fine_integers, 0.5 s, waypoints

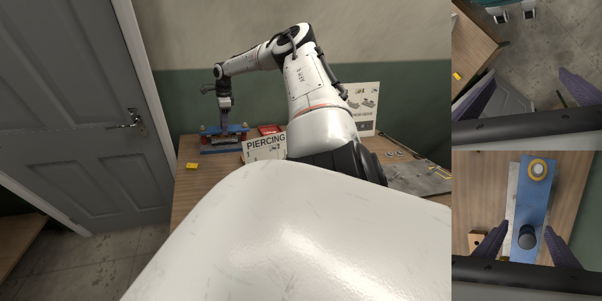R 419 -638 112, 0 0 -100, 59 -81 0, 74. L 366 72 490, 0 0 -100, 0 100 0, 128. Base. Head -62 40. Camera 110 -75 515, 35 -67 -65, -88 -47 0
41873,-63838,11182,29889,9673,41,7380,36582,7202,49037,10,-31413,4,12800,0,0,0,-10854,7067

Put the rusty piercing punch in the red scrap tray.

39996,-64270,18193,29836,9805,65,7381,36571,7215,49075,10,-31416,5,12800,11,-7,1,-10830,7055
